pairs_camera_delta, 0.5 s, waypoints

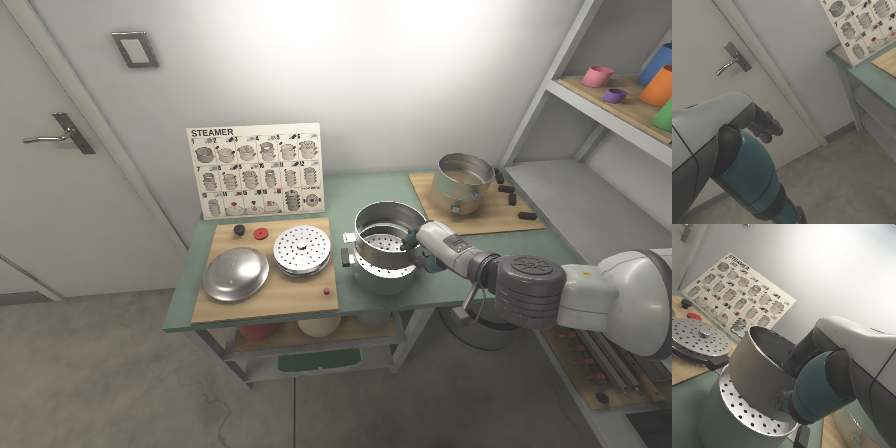R 179 74 626, -18 33 93, -39 -89 24, 0, tips 21 50 152, 33 69 154, 9 68 155. L -713 128 456, 0 68 73, 14 72 -68, 119, tips 21 14 152, 30 -130 154, 6 -130 154. Base. Head -8 47. Camera 684, 0 -68 -73

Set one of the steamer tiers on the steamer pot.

R: position x=-2 y=+8 z=+6 rotation rx=-0.2 ry=-0.6 rz=-0.1 thumb thumb_x=+4 thumb_y=+27 thumb_z=-12 index index_x=-2 index_y=-13 index_z=-5 middle middle_x=-2 middle_y=-16 middle_z=-9 | L: position x=+0 y=+0 z=+0 | base forward=+0 left=+0 turn_left=+0.0
